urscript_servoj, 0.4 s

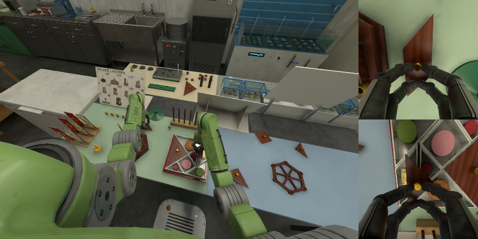R joints -25 -4 43 72 123 144 56, 465 -23 950, 0 -1 -100, -3 100 -1, 8, tips 18 -12 145, 18 12 145, -18 5 145, -18 -5 145. L joints 22 24 31 31 147 104 -55, 575 396 877, 0 0 -100, 100 0 0, 9, tips 19 11 146, 18 -14 146, -18 -5 145, -18 5 145. Torso joints 817. Base. Camera 107 20 1656, 59 14 -79, 24 -97 0
servoj([-0.4333, -0.0727, 0.7534, 1.2537, 2.1404, 2.5056, 0.9795]) # right
rq_move(238) # right
set_thumb([0.018, -0.012, 0.145]) # right
set_index([0.018, 0.012, 0.145]) # right
set_middle([-0.018, 0.005, 0.145]) # right
set_ring([-0.018, -0.005, 0.145]) # right
servoj([0.3818, 0.4252, 0.5478, 0.5348, 2.5692, 1.8225, -0.9567]) # left
rq_move(237) # left
set_thumb([0.019, 0.011, 0.146]) # left
set_index([0.018, -0.014, 0.146]) # left
set_middle([-0.018, -0.005, 0.145]) # left
set_ring([-0.018, 0.005, 0.145]) # left
set_torso([0.817])
set_base([0.000, 0.000, 0.0000])

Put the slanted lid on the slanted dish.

servoj([-0.4910, -0.0733, 0.7077, 1.2825, 2.1701, 2.4762, 1.0618]) # right
rq_move(255) # right
set_thumb([0.018, 0.018, 0.127]) # right
set_index([0.017, -0.029, 0.116]) # right
set_middle([-0.018, -0.034, 0.114]) # right
set_ring([-0.018, 0.034, 0.114]) # right
servoj([0.3816, 0.4245, 0.5488, 0.5355, 2.5690, 1.8230, -0.9566]) # left
rq_move(255) # left
set_thumb([0.019, -0.016, 0.131]) # left
set_index([0.018, 0.025, 0.121]) # left
set_middle([-0.018, 0.030, 0.120]) # left
set_ring([-0.018, -0.030, 0.120]) # left
